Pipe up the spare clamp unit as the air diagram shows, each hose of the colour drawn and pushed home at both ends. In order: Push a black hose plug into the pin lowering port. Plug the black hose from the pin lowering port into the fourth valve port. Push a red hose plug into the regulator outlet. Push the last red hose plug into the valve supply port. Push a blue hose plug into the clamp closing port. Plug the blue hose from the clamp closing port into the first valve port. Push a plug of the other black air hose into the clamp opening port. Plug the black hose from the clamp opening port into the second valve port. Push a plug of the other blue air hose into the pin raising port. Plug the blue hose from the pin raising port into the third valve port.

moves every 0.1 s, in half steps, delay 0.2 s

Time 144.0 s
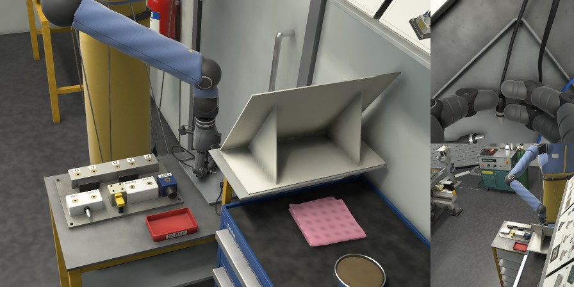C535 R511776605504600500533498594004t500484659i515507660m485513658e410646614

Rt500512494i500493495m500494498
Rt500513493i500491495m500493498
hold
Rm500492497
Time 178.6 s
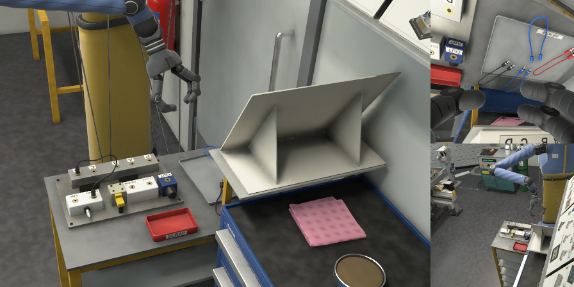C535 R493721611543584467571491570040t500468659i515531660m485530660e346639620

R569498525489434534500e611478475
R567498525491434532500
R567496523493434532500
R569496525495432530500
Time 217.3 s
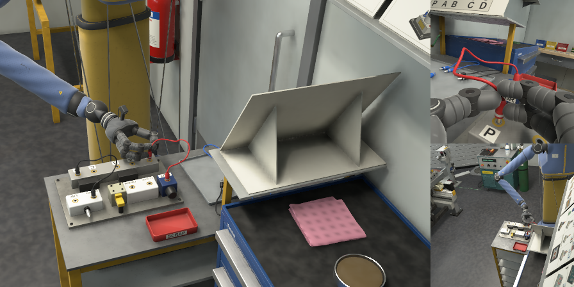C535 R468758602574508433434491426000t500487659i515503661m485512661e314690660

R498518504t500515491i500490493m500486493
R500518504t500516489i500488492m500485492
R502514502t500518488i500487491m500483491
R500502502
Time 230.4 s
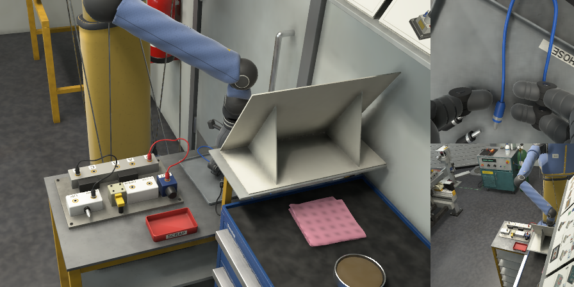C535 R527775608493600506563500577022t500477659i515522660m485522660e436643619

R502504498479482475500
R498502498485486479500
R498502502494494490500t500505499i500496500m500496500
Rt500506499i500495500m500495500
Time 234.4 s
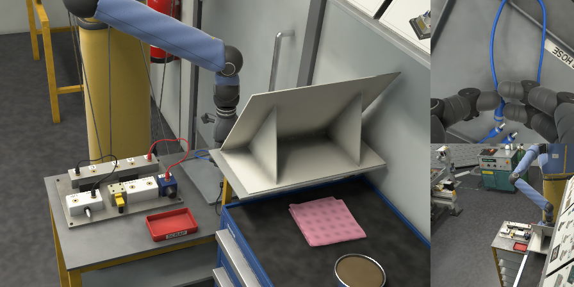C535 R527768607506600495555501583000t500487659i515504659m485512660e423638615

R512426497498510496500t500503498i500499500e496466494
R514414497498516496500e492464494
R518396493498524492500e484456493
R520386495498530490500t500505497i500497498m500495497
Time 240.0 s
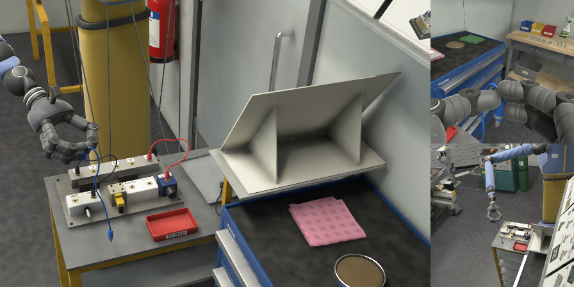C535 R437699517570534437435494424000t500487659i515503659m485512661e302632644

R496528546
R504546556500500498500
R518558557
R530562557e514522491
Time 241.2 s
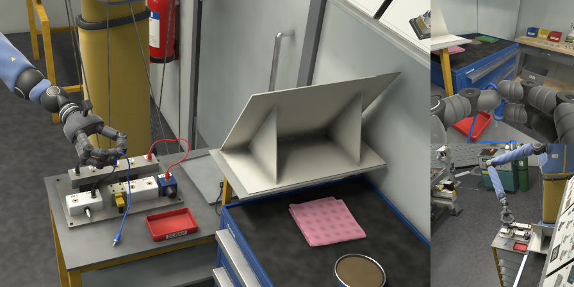C535 R452724546573523435435494425000t500487659i515503659m485512661e306644643

R543556562485500485500
R541558558487500487500
R538560556490500490500
R534558549
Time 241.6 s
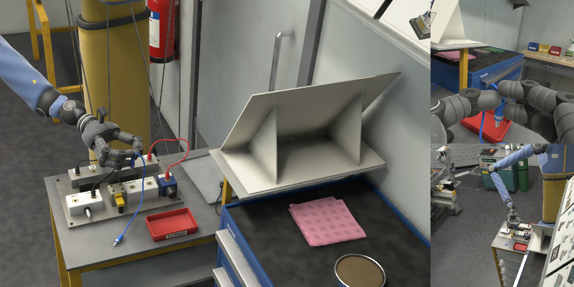C535 R461734559574508434434492425000t500487659i515504659m485512661e315658641

R530558543
R521548531e534542501
R515536523
R509516512500502500500
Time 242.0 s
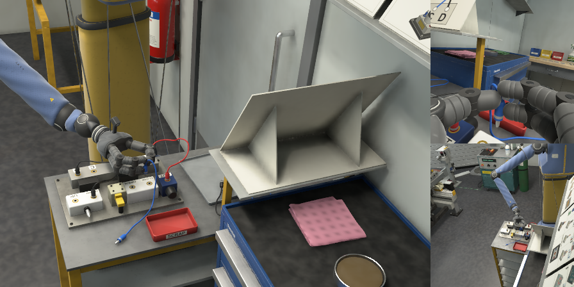C535 R468747569575502434434492425000t500487659i515504659m485512661e323673642

hold
hold
hold
hold
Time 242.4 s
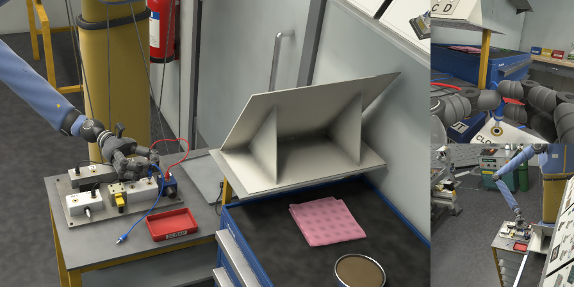C535 R470752571574502433433492426000t500487659i515504659m485512661e327677642

R500500502502500504500
R498504502504500506500
R500504502504500504500
R502504502
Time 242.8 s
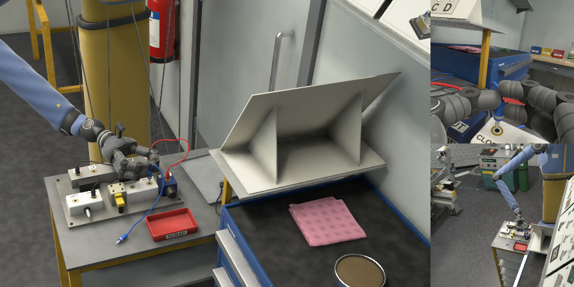C535 R470752571574503433434492426000t500487659i515504659m485512661e327676642

R504504500
R504506498
R502506502
R500504504
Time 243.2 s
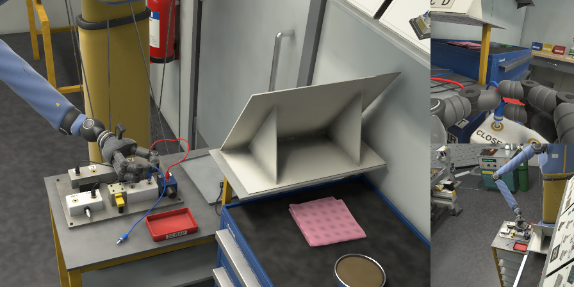C535 R470754571574506433434492426000t500487659i515504659m485512661e327676642

hold
R498500504
hold
hold
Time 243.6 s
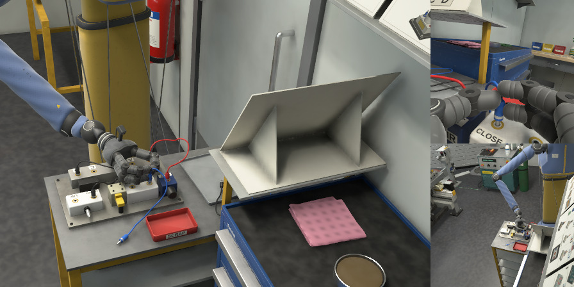C535 R471755571574506433434492426000t500487659i515504659m485512661e327677642

hold
R500510504
R498520504
R496522506
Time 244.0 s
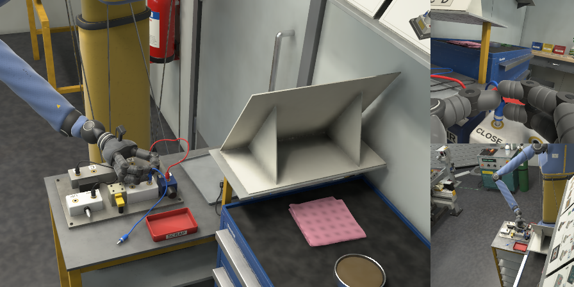C535 R471755571574506433434492426000t500487659i515504659m485512661e327677642

R496522506
R498520504
R502514500
R502504500t500505497i500498499m500493497
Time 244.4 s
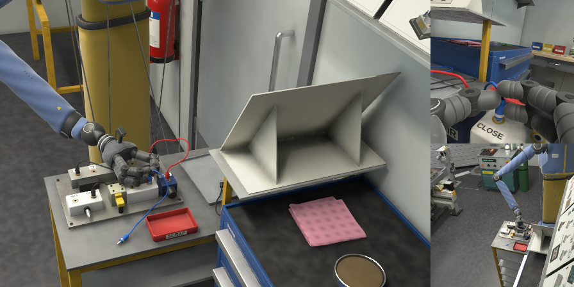C535 R471757571574505433434492426000t500487659i515503659m485513661e328679642

R500496502
hold
Rt500507496i500498499m500492497
hold
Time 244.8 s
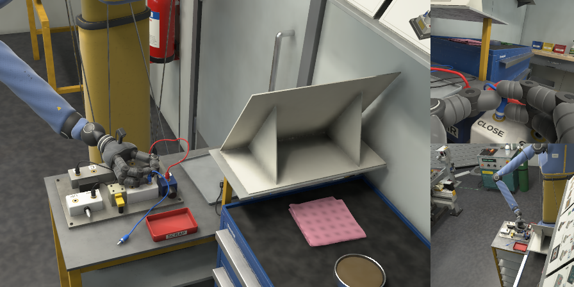C535 R471758571574506433434492426000t500487659i515502659m485513661e328679642

hold
R498494506490500498500t500508495i500497498m500491496
R496494510484500497500e516520501
R498496508486500497500
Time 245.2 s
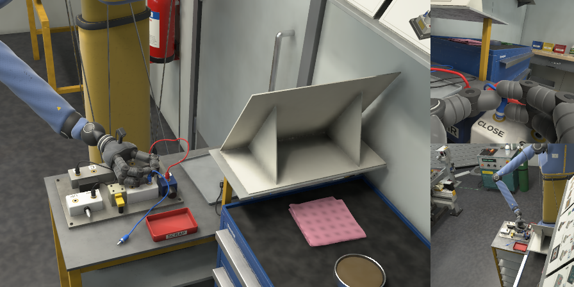C535 R471758571574506433434492426000t500487659i515502659m485513661e328679642

R500502504t500509494i500496497m500490495
R498508504498500500500
R496516506
R500518506t500511494i500495497m500488495
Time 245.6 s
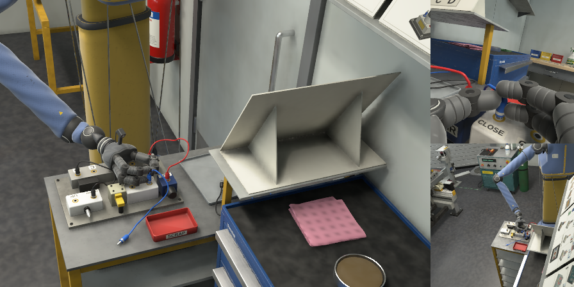C535 R470757572574499433434487426000t500487659i515502659m485513661e330682642

R502518504
R504516502
R502514500t500512492i500493496m500487493
R498510500
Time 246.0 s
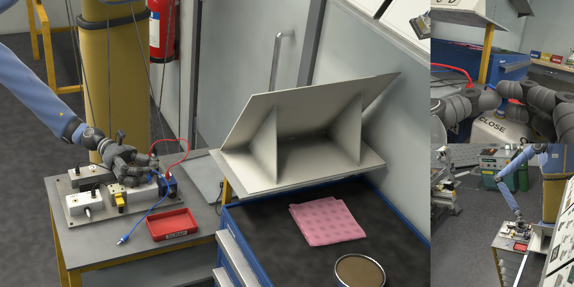C535 R470758572574499433434487426000t500488659i515502659m485514661e331683643

R496506500t500513492i500492496m500486493
R496500502
R498494504t500514491i500491495m500485493
R500492504
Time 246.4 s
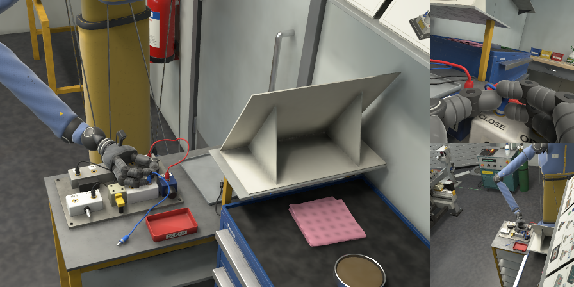C535 R470759572574501433434486426000t500488659i515502659m485513661e330682643

Rt500515490i500491494m500484492
hold
Rt500516489i500490493m500483491
R500494504
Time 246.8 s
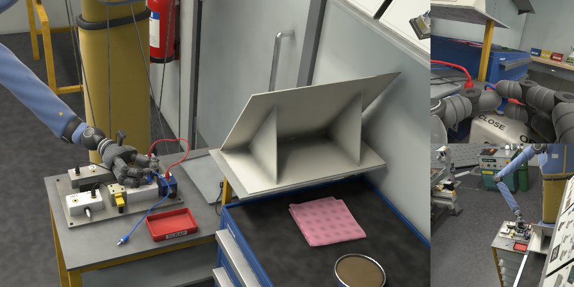C535 R470759572574501433434486426000t500488660i515502659m485513662e330682643

Rt500517488
Rt500510492i500497496m500489493
Rt500497498i500511499m500501496
Rt500489499i500518500m500509498
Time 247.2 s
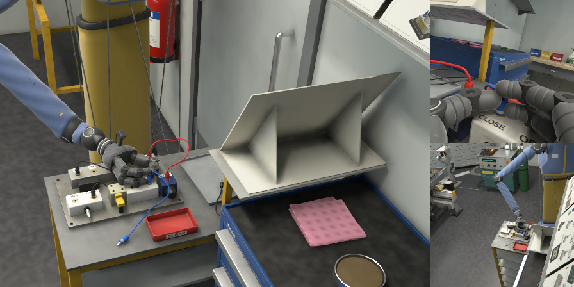C535 R470759572574500433434486426000t500488660i515501659m485513662e330682643

Rt500486501i500520502m500511499
Rt500489501i500517502
Rt500496500i500508501m500504501
Ri500503500m500501500
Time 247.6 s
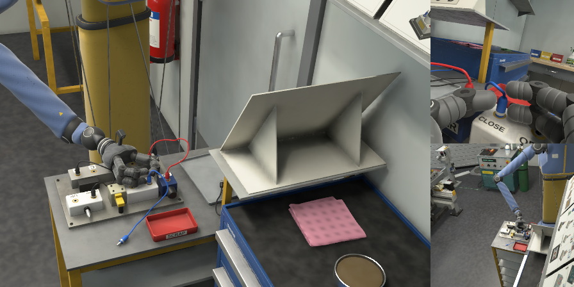C535 R470759572574500433434487426016t500479659i515516659m485520660e330682643

hold
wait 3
R498496504
R494494508
R489490513t500496500i500504500m500504500
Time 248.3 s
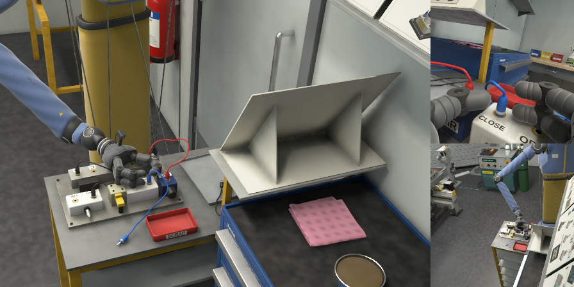C535 R470759572574500433434487426026t500475659i515524660m485524660e330682643

R483480519t500493500i500507500m500507500
R479468523
R481452521e472466499
R485442515e472458495
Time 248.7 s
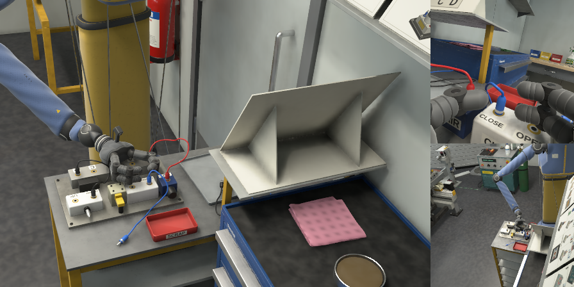C535 R467756575574500433434487426035t500470659i515528660m485528660e327681644

R492438504500500506500
R498434494499500514500
R501420482497498530500
R501410476498496544500
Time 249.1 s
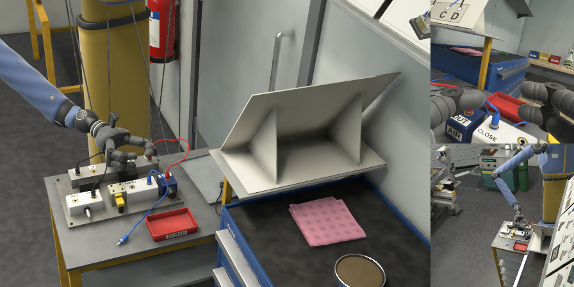C535 R464747577574501433434486427040t500468659i515531660m485530660e321672643

R499420468498492554500
R498438464501490558500
R498456458501488560500e480414491
R498472454501486560500e497430484
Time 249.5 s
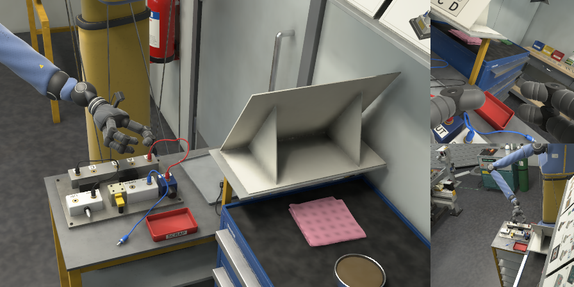C535 R464730570571524434444463426040t500468659i515531660m485531660e311653642

R498480448503484558500
R498492448505482558500
R498498444507478560500
R497504440509474562500
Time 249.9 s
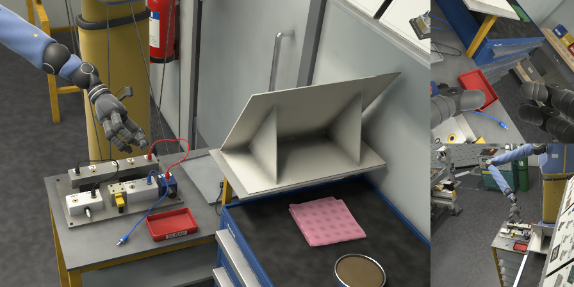C535 R463726560562552441470445422040t500468659i515531660m485531660e310639639

R499512436511470566500
R501520436515466565500
R501528440517462565500e647482428
R502536446519460561500e657482433
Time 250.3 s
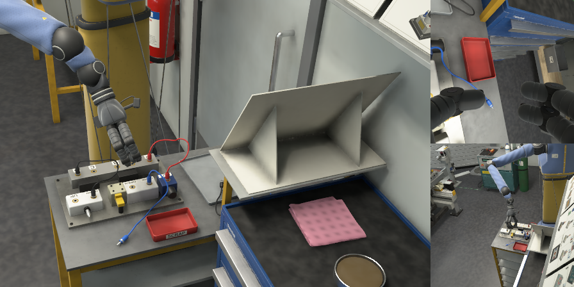C535 R462729547544578455511445417040t500468659i515531660m485531660e323635629

R504540456520460555500e666482441
R502546464522464549500
R503552472522466541500
R503564478522468537500
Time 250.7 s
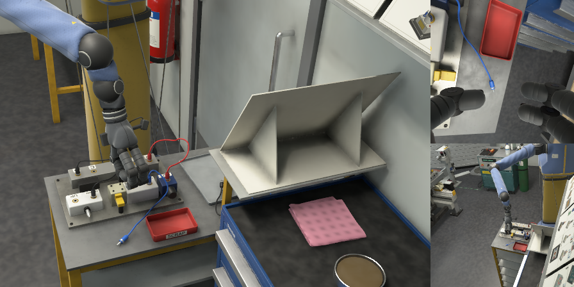C535 R461737536519595476553469421040t500468659i515531660m485531660e352631617

R503574482517474531500
R505588486513478523500
R502594490509486516500
R500584494
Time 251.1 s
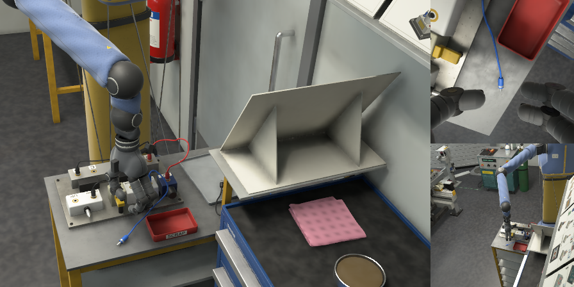C535 R460751530499600492573496432040t500468659i515531660m485531660e383633611

R500562496
R498542500498498500500
R500520504
R500506504
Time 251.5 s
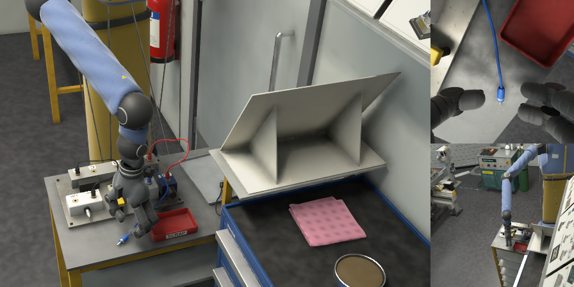C535 R460767528495600496576501435040t500468659i515531660m485531660e400642612

hold
hold
R500498504
hold
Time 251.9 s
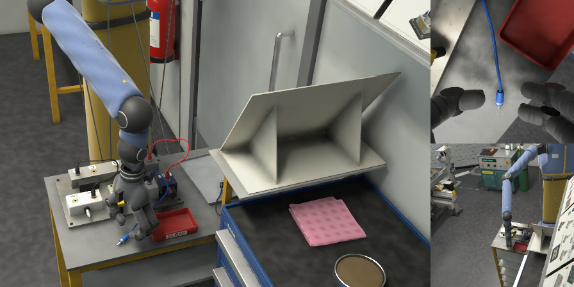C535 R460769528495600495577501436040t500468659i515531660m485531660e401644613

hold
R498496506
hold
R498498504
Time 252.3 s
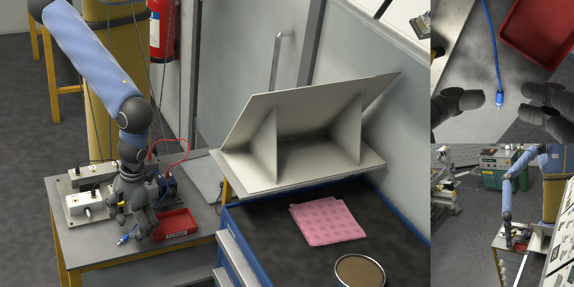C535 R460769528495600495577501436040t500468659i515531660m485531660e401644613

hold
hold
R496502502510496492500t500507500i500496500m500496500
R490510500521490483500i500495500m500495500
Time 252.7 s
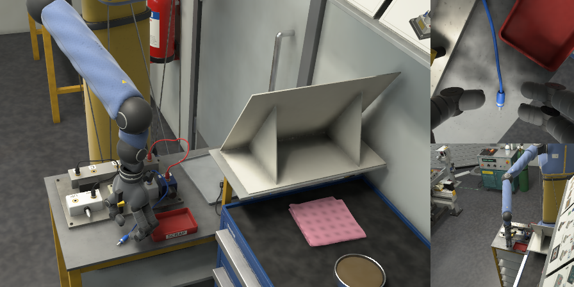C535 R460770528495600495577501436040t500468659i515531660m485531660e400644613

R486516501525488479500t500506500i500495500m500495500e589534516
R494518502519492481500i500495500m500495500e595532520
R498520504i500495500m500495500e579532521
R500514508502498498500t500501500i500495500m500495500e557528520
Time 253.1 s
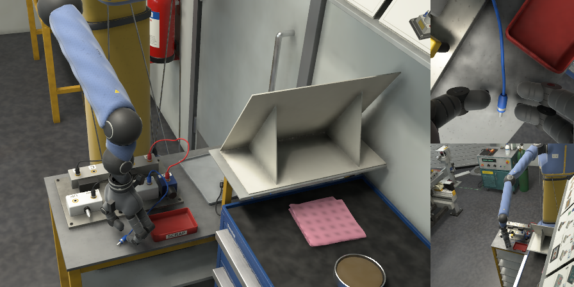C535 R458773528506599509581500441029t500475659i515526660m485526660e407648614

Rt500502500i500495500m500495500e539520514
R496498510t500503500i500495500m500495500
Rt500504500i500495500m500495500
Rt500504500i500495500m500495500
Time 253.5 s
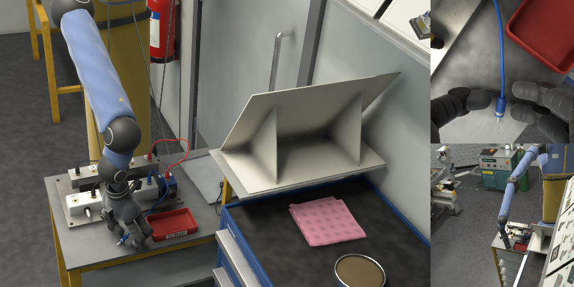C535 R459776527509599511582499442021t500476659i515520660m485520660e415650616

Rt500504500i500495500m500495500
Rt500504500i500495500m500495500
Rt500504500i500495500m500495500
Rt500504500i500495500m500495500
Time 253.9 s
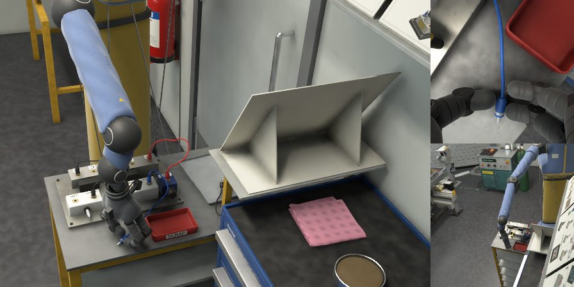C535 R459776527509599511582499442011t500481659i515515660m485514660e415650616

Rt500500499i500495500m500500499
Rt500499499i500495500m500501500
Ri500495499
Ri500495500
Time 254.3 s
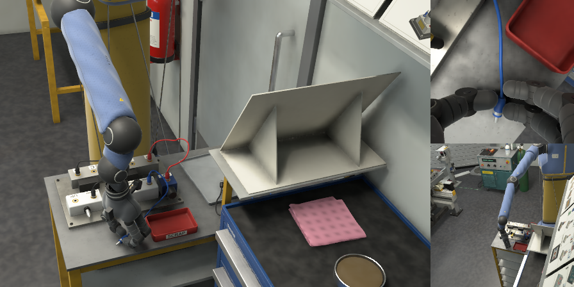C535 R459776527509599511582499442005t500483659i515509660m485512660e415650616

Rt500504499i500498499m500498499
Rt500505498i500498498m500497498
Rm500496498
hold
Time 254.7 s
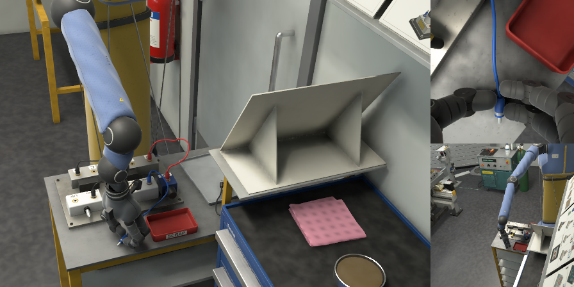C535 R459776527509599511582499442004t500483659i515506660m485513660e415650616

Ri500498499
hold
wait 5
R496486510
R496472510
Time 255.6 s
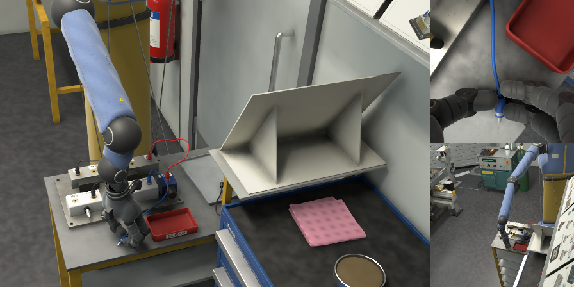C535 R459776527509599511582499442003t500484658i515506660m485512660e415650616

R496460508
R494456506
R496464506
R496482508500500500500
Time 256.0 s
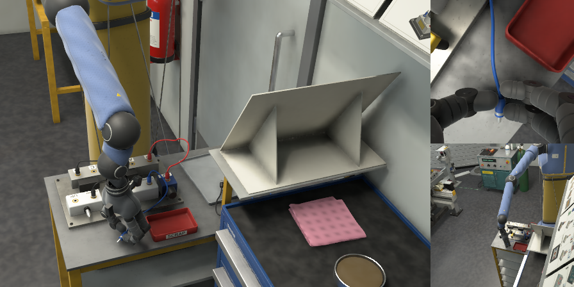C535 R459772527509599511581499442003t500484658i515506660m485512660e411647614

hold
hold
R500496508
hold
